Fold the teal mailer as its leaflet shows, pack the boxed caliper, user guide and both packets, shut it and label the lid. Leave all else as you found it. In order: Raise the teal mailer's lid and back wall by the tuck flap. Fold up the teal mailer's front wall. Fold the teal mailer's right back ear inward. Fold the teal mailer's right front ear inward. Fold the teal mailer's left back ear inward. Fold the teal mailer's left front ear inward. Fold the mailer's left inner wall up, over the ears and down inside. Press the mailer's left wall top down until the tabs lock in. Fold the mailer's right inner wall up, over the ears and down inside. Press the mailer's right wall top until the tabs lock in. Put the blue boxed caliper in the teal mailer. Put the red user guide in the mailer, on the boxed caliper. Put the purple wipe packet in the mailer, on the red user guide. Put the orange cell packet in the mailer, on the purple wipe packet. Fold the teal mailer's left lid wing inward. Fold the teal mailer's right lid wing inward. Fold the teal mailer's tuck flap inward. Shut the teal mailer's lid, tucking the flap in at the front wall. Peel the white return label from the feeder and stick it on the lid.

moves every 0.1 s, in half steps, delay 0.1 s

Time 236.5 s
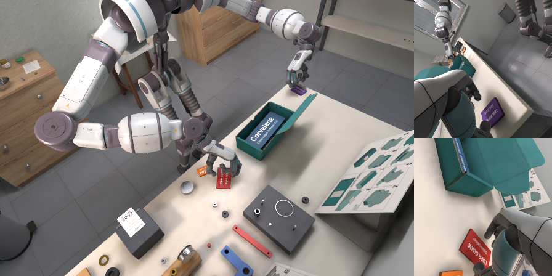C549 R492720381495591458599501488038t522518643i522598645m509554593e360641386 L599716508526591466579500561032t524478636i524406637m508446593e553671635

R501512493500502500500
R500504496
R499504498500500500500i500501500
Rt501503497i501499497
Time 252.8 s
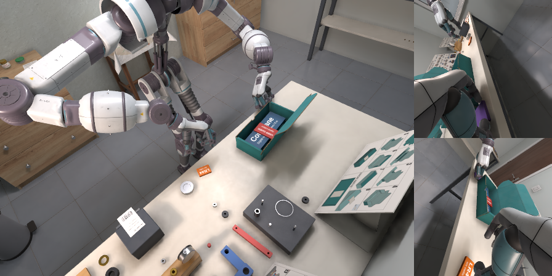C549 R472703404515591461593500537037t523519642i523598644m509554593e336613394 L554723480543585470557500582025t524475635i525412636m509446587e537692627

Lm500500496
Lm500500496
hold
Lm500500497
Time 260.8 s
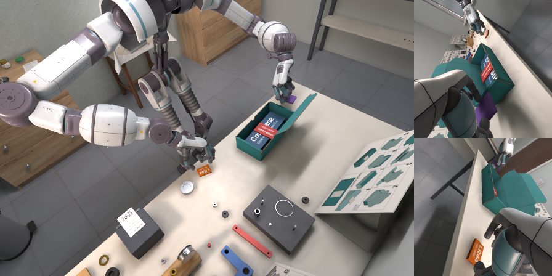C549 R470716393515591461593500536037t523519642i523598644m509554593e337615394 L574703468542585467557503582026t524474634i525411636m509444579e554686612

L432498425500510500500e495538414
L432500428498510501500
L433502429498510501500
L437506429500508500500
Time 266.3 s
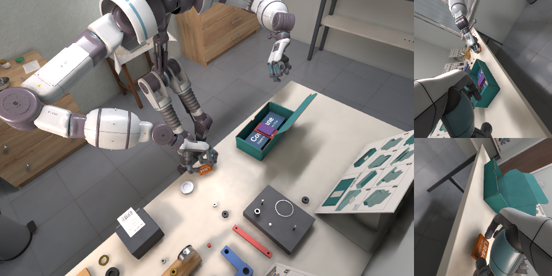C549 R473718390519586454593500538029t524524635i524592635m509556579e339619392 L573693497538584462566504575035t523480640i523404642m509446593e553661644

R573454501500484500500t500504498i501495499
R497502499500500500500t500498500i500500501m500499514
Rt499501500i500498501
Rt500502500i500498501
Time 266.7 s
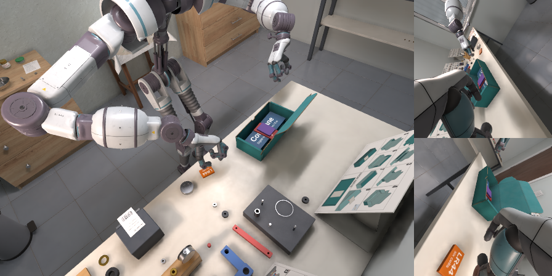C549 R483712389522587455590500544019t524531633i526585634m509555583e343622390 L574693497538585462566504575035t523480640i523404642m509446593e553661644

Rt500501500i500499500
Rt500502499i500497499m500500498
Rt500504499i501495499m500499496
R496506500t500503499i500497499
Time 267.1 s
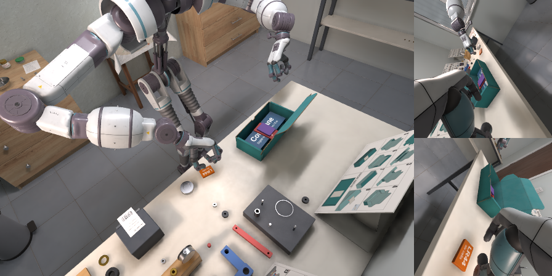C549 R479713389522586454591500542017t524532633i526584635m509555592e341620391 L573693497538584462566504575035t523480640i523404642m509446593e553661644

R487510500500498500500t500501500i500501500m500500501
R482514501t500494501i499507501m500500503
R482514501500498500500i500504501m500500503
R485516501501496502500t500496501i499504501
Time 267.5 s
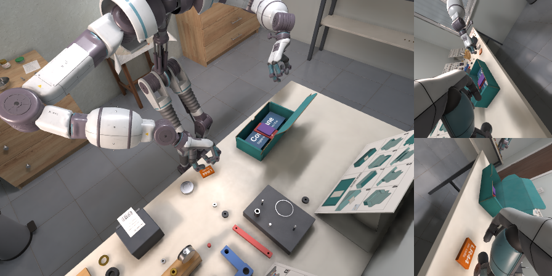C549 R477715389522586455590500543015t524533633i526583634m509554591e340619392 L573693497538585462566504575035t523480640i523404642m509446593e553661644

R488514502t500495500i499505500
R491510500500498500500t499493503i498509503
Rt498492506i498509507
R498500501
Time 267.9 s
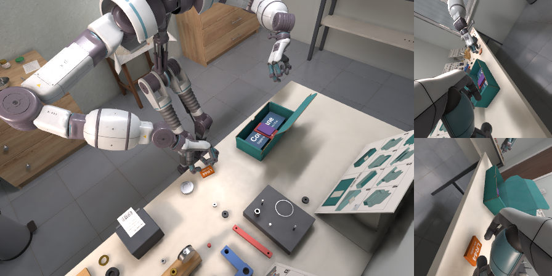C549 R474718389522587455589500545026t524525634i525591636m509554592e339619392 L573693497538585462566504575035t523480640i523404642m509446593e553661644

hold
R500500500t499499502
hold
Rt500500501
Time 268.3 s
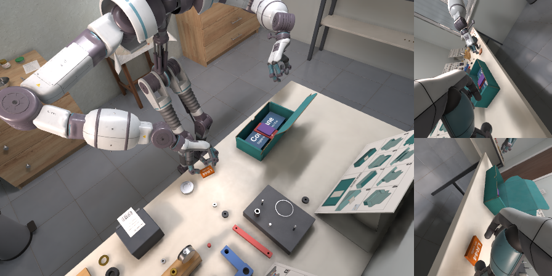C549 R474718389523587455589500545035t522520640i523597642m509554592e339618392 L573693497538585462566504575035t523480640i523404642m509446593e553661644

R500506500t501500500
R502516499502500499500
R501524497501498497500
R501526497501498497500
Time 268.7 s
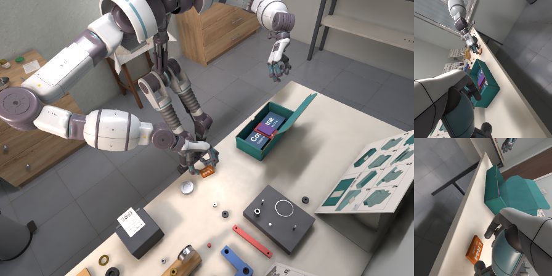C549 R474719389523587456589500545035t523520640i523597642m509554592e339619392 L573693497538585462566504575035t523480640i523404642m509446593e553661644

R499518498
R500506500502500499500
hold
Rt500500499i500500499
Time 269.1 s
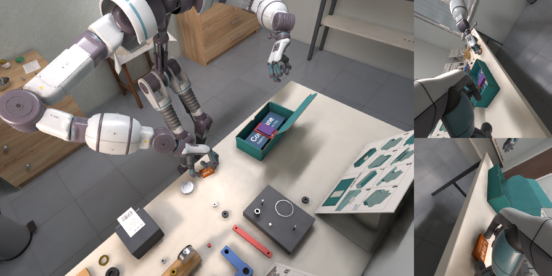C549 R474723389524587457589498546035t523520640i523597642m509554592e340621392 L573693497538585462566504575035t523480640i523404642m509446593e553661644

Rt501504493i501496493
Rt501507493i502493493
Rt501509495i502491495
Rt500506500i500498500
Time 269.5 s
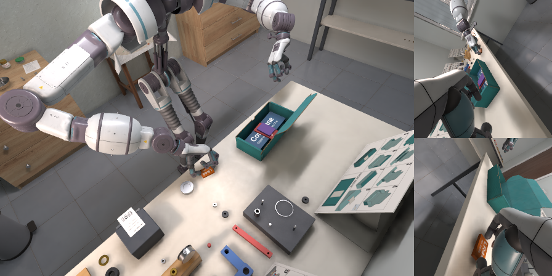C549 R474723389524587457589498546027t524525634i524592636m509554592e340621392 L573693497538585462566504575035t523480640i523404642m509446593e553661644

Rt500499502m500500499
Rt500501501i500496499m500500496
Rt501503500i501495498
Rm500500496
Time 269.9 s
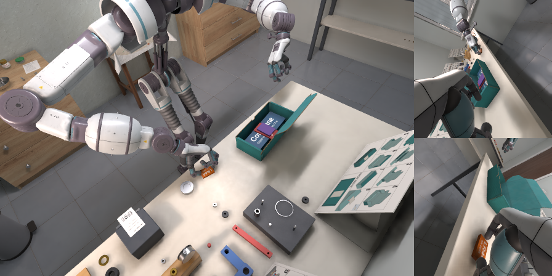C549 R474723389524587457589498546027t523524636i524591636m509554590e340621392 L573693497538585462566504575035t523480640i523404642m509446593e553661644

Rt501506497i501494498m500500496
Rt501506496m500500496
Rm500500496
Rm500500496
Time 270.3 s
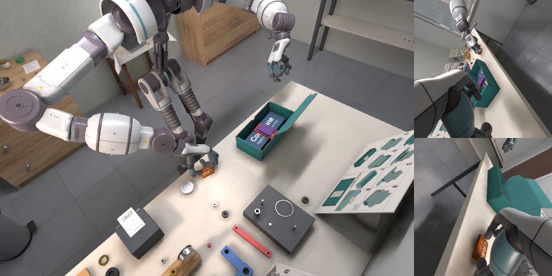C549 R474723389524587457589498546028t524524635i525591636m509554585e340621392 L573693497538585462566504575035t523480640i523404642m509446593e553661644

hold
Rm500500497
hold
R500502500m500501498
R500504500498500501500
R500506500
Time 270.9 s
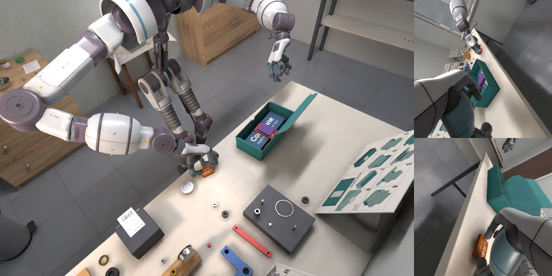C549 R474723389524587457589498546028t524524634i524592636m509554580e340621392 L573693497538585462566504575035t523480640i523404642m509446593e553661644

R500508500
R499510498
R499508498499500503500
hold
